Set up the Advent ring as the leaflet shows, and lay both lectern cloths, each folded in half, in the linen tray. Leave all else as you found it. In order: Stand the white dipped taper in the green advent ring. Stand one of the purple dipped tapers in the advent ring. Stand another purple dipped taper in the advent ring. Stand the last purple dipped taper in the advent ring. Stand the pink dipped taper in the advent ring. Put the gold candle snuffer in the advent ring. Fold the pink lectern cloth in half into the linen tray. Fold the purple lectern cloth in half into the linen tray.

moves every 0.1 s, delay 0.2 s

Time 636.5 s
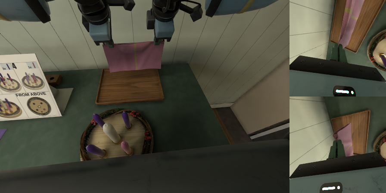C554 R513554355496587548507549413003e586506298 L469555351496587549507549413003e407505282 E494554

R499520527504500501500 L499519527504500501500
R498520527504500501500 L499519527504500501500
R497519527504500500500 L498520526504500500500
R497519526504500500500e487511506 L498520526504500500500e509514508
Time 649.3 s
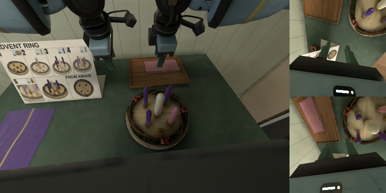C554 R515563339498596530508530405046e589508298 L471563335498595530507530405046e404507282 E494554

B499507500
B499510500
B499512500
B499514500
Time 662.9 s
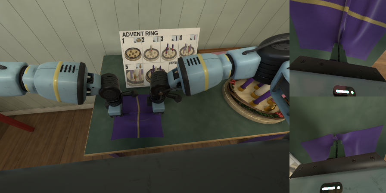C554 R515626316500600500507500400002e585540306 L470626312500600500507500400003e403540289 E494554

R500472500500499500500 L501472500e499481498
R500473500 L500472499500500501500
R499472500e501482497 L500473499
R499472500 L500473499
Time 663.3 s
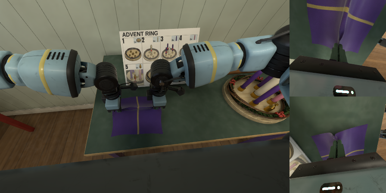C554 R515613316501600500507500400002e587534305 L470614312500600501507501400003e402533288 E494554

R499472501501499500500 L500472500501499500500
R501474500 L499474499
R500472501 L500472500501500500500
R500472501 L500472500501500500500
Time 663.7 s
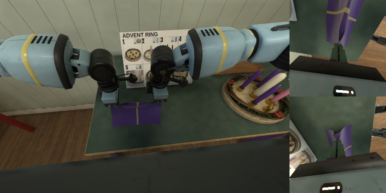C554 R514602317501600500508500400002e588528304 L470603312499600501508501400003e401527287 E494554

R500472501501499500500 L500471500
R500472501 L500472500500499500500
R500472501e500483495 L500472500501499500500
R499472502502500500500 L500472501502499500500
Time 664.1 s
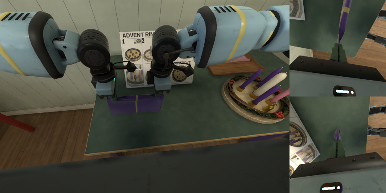C554 R514590317500600501509501400002e589522302 L470590312499600503508503400003e399521285 E494554

R499472503504500500500 L500472502504500501500e500482493
R499473504506500500500 L500472503505500501500e501481493
R500473504506500500500 L500472504506500501500
R499471505507500501500 L500470506507500501500
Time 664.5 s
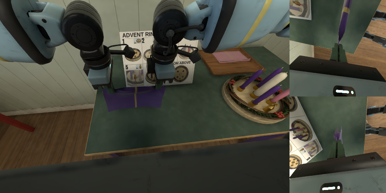C554 R514576318500600505509505401002e590514300 L470577312499600506509506401003e399513282 E494554

R499474505507500501500 L499473505507500501500
R499472505507500501500 L500471505507500500500
R499471505507500500500 L500471504507500500500e501484491
R499472505507500500500e500484491 L500472505507500501500
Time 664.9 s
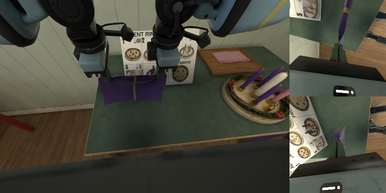C554 R514564320499599515509515402002e590508297 L470564315498599516509516402003e399507279 E494554

R499472505507500501500e501484491 L500472505507500501500
R500471505507500501500e501486492 L500472505507500501500
R500472505506500501500e501487492 L500473505507500501500
R500479504505500500500 L500479504505500501500
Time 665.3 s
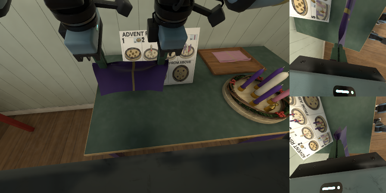C554 R514551322498597525509525404002e590501293 L470551316497596526509527404003e399500275 E494554

R500485503504500500500 L500484503504500500500
R500493502 L500492502
R500497501
hold
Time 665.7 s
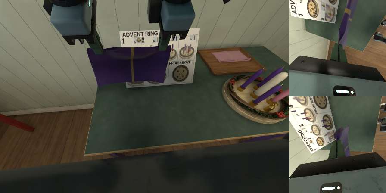C554 R514541323498594533509533406002e590497291 L470541318496594534508535407003e400496273 E494554

hold
hold
hold
hold
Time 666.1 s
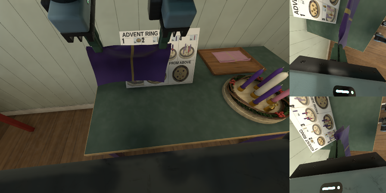C554 R514540324498594533509533406002e590496291 L470541319497594535509535407002e400496272 E494554

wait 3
B500499500
B500497500
B501495500
B502493500
L500500500 B502491500
B502489500
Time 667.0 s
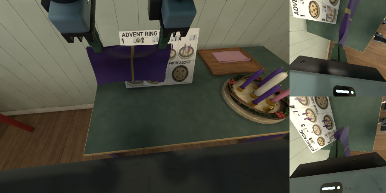C554 R514540324498594533509533406002e590496291 L470541319497594535509535407002e400496273 E494554

B502487500
B503485500
B503483500
B504482500
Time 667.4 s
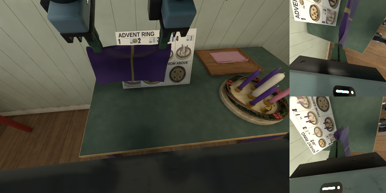C554 R514540324498594533509533406002e590496291 L470541318497594535509535407002e400496272 E494554

B504480500
B504478500
B505476500
B505474500
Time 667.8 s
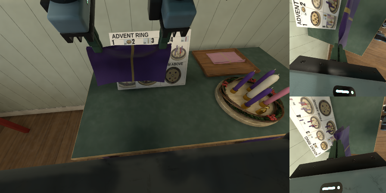C554 R514540324498594533509533406002e590496291 L470541318497594535509535407002e400496272 E494554

B505472500
B505471501
B506470501
B506469500
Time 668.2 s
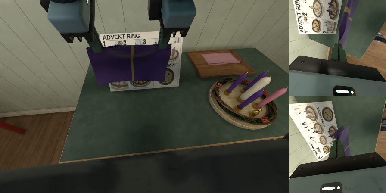C554 R514540324498594533509533406002e590496290 L470541318497594535509535407002e400496272 E494554

B507467500
B507466500
B507465500
B507464500
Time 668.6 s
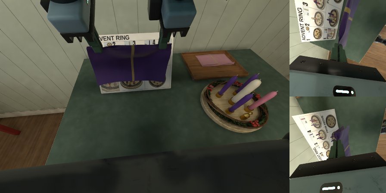C554 R514540324498594533509533406002e590496291 L470541318497594535509535407002e400496272 E494554

B507463500
B507462500
B507462500
B507461500
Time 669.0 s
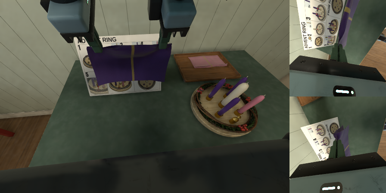C554 R514540324498594533509533406002e590496291 L470541318497594535509535407002e400496272 E494554

B507461500
B508461501
B508460501
B508460500
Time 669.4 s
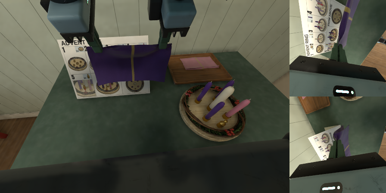C554 R514540324498594533509533406002e590496291 L470541318497594535509535407002e400496272 E494554

B508460500
B507460500
B507461500
B508461500
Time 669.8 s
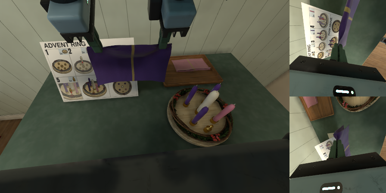C554 R514540324498594533509533406002e590496291 L470541318497594535509535407002e400496272 E494554

B508461500
B507462500
B507463500
B507464500
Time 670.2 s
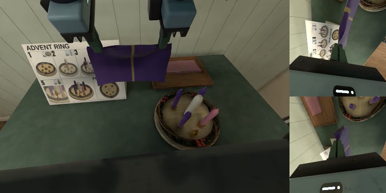C554 R514540324498594533509533406002e590496291 L470541318497594535509535407002e400496272 E494554

B507465500
B507465501
B506466501
B506468500
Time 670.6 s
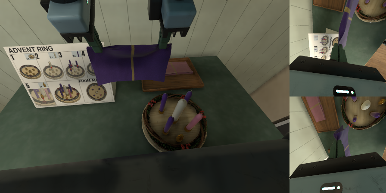C554 R514540324498594533509533406002e590496291 L470541318497594535509535407002e400496272 E494554

B506469500
B506470500
B505472500
B505474500
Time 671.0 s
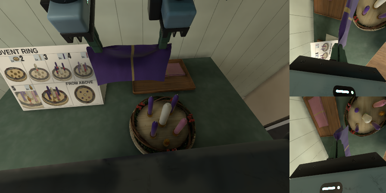C554 R514540324498594533509533406002e590496291 L470541318497594535509535407002e400496272 E494554

B505476500
B504477500
B504478500
B504480500
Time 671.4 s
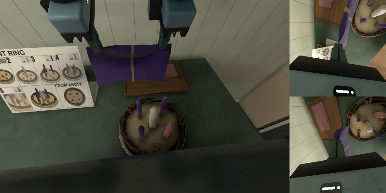C554 R514540324498594533509533406002e590496291 L470541318496594535509535407002e400496272 E494554

B504482500
B503484500
B502486500
B502489500
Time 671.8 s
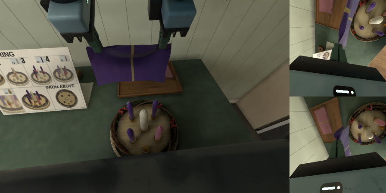C554 R514540324498594533509533406002e590496291 L470541318496594535509535407002e400496272 E494554

B502491500
B502492500
B501494500
B501496500
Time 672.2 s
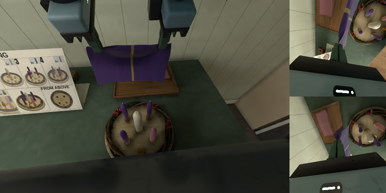C554 R514540324498594533509533406002e590496291 L470541318496594535509535407002e400496272 E494554

hold
hold
hold
hold
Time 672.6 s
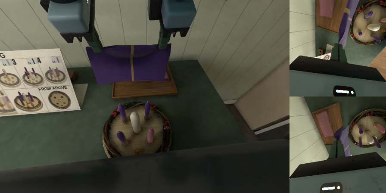C554 R514540324498594533509533406002e590496291 L470541318496594535509535407002e400496272 E494554

hold
hold
hold
hold
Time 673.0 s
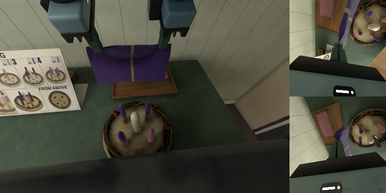C554 R514540324498594533509533406002e590496291 L470541318497594535509535407002e400496272 E494554

hold
hold
hold
hold
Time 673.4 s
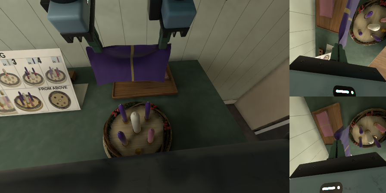C554 R514540324498594533509533406002e590496291 L470541318497594535509535407002e400496272 E494554

hold
hold
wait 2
R499503506 L500503506
R499506513501500500500 L499506513501500500500
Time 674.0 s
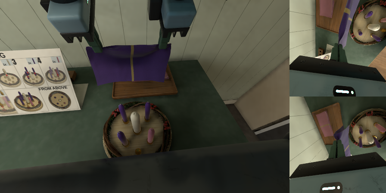C554 R514540324498594533509533406002e590496291 L470541318497594535509535407002e400496272 E494554

R499510520502500500500 L498510521502500500500
R498512525502500500500 L498512527
R498513528502500501500 L498513528502500500500
R499513529502500501500 L498513528e505507508
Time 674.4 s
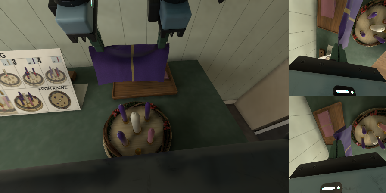C554 R513543329498594534509534407002e589498292 L469543324497593536509536407002e401498274 E494554

R499513528503500500500 L498513527502500500500
R498512527503500500500 L498512527503501500500
R498513527502501501500 L498513528
R498513527502501501500 L498513528502500500500
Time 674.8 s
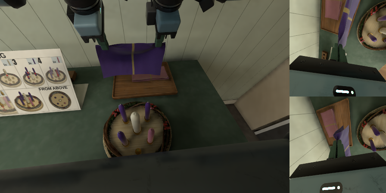C554 R513549341497593537508537407002e587503296 L469549336497593538509538408002e403502279 E494554

R499514526502500500500 L497515527
R499515524502500500500 L497516525502500500500
R498518522502500500500 L498518523502500500500e507509507
R498520521e493510505 L498520521502500500500
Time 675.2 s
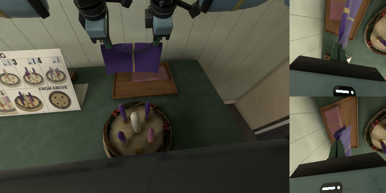C554 R512555353497592539507539408002e584508299 L468555349497592540508540409002e406508283 E494554

R499522520501500501500e493510505 L499522520
R499522520502500501500 L500522520501500500500
R499523520 L499522520502500501500
R498521520 L499521520
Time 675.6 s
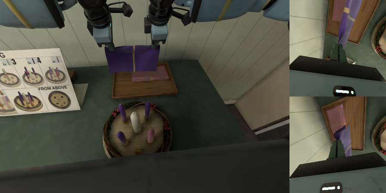C554 R512563362497591541507541409002e580512302 L467563358497591542508542409002e409512286 E494554

R498522520501500500500 L499523520
R498523519 L499523520501500500500e510512507
R499524518501500500500 L499523519
R499523516 L499524517501500500500
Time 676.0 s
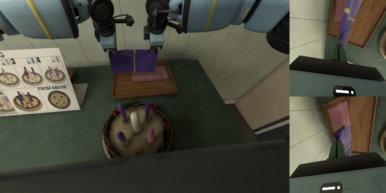C554 R511572371497591542507542410002e576519304 L467573367496590543507543410002e413519290 E494554

R499526512501500500500 L499527512
R499526509 L499526509
R499522505 L499521505501500500500
R500516503 L500516502
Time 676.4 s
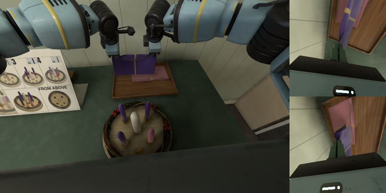C554 R511584378497590543507543410002e572526307 L466585374496590543508544410002e418526293 E494554

R500508501 L500508501
hold
hold
hold
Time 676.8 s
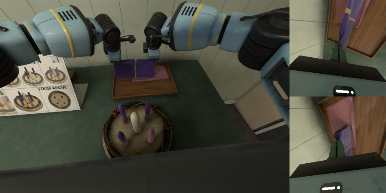C554 R510591380497590543507543410002e571530307 L466592376496590544508544411002e419531294 E494554

hold
hold
hold
hold
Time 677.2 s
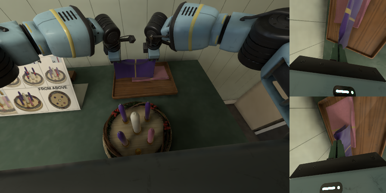C554 R510591380497590543507543410002e571530307 L466592376496590544508544411002e419531294 E494554

hold
hold
hold
hold
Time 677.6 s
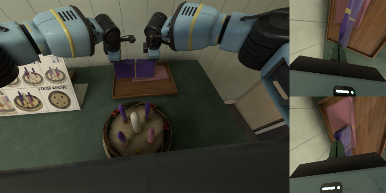C554 R510591380497590543507543410002e571530307 L466592376496590544508544411002e419531294 E494554

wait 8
R501503500 L501503500
R502506500 L501506500
R502508500 L502508499
R502510498 L502510498
R502511496499500500500 L501511496499500500500e501501500
R502510494 L501510494
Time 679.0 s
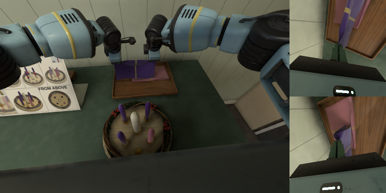C554 R511593380497590543507543410002e571531307 L467594376496590544508544411002e419532294 E494554

R501508492499500500500 L502508492499500500500
R501510491 L501510491
R500508491 L500508491
R500508491499500500500 L500508491499500499500
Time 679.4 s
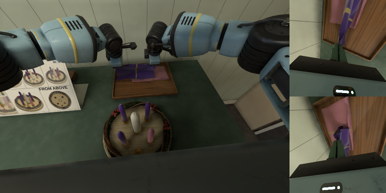C554 R512599378497591542507542410002e573533308 L467599373496590543508543410002e419533294 E494554

R501507491 L501507491
R501508491 L501507491
R501508491 L501508491
R501508491499500500500 L501509491
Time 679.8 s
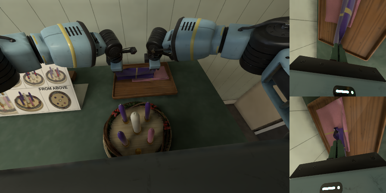C554 R512602374497591541507541409002e575534307 L468603369497591542508542410002e416534294 E494554

R501508492 L500509491499500500500
R501508492 L500508491
R501508491 L501508491
R501508491 L501508491
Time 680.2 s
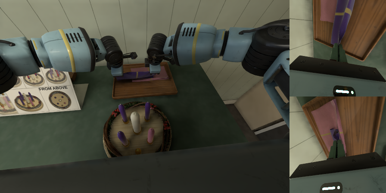C554 R512606370497591540507541409002e576535307 L468606365497591541508542409002e414535293 E494554

R501508491499500500500 L501508491
R501508491 L501508492499500500500
R501508491 L501508492e499499500
R501508491 L501507491
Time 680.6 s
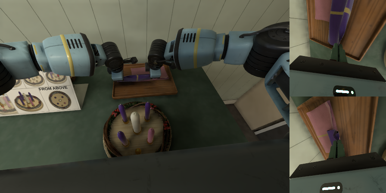C554 R513609366497592540507540409002e578536307 L468610361497591541508541409002e413536293 E494554

R501508491e501499500 L501507491
R501507492499500500500 L500507492
R500508491 L501509491499500500500
R501509491 L501509491
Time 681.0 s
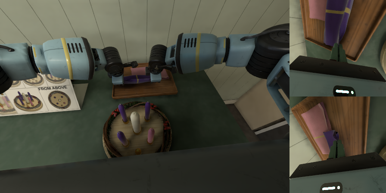C554 R513612362497592540507540409002e579536307 L468613357497591540508541409002e412536292 E494554

R501508491 L501508491
R501508491 L500508491
R501508491 L500508491
R500508491499500500500 L501508491499500500500
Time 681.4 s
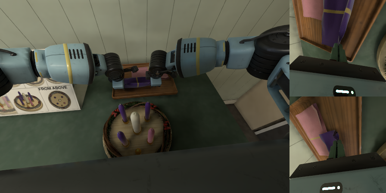C554 R513616358497592539507539408002e580537307 L469616353497592540508540409002e411537292 E494554

R500507491 L501508491
R501507491 L501508491
R501507490499500499500 L501507490499500500500
R501507490 L501506490
